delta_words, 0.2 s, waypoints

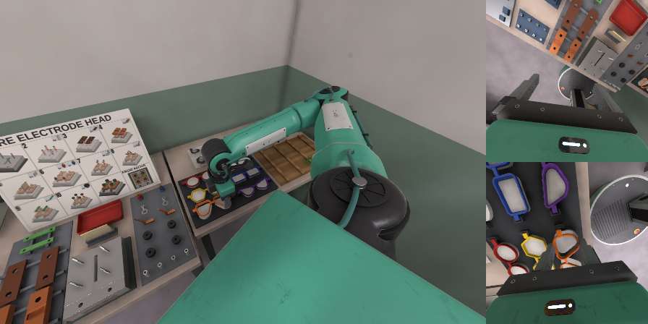R -68 539 350, 0 100 0, 48 0 -88, 51. L -484 291 6, 0 100 0, 65 0 76, 110. Base. Head -49 45. Camera 582, 0 71 70, 100 0 0

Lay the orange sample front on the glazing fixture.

R down 6 close 10 L right 0 tipaway 0 B500500500
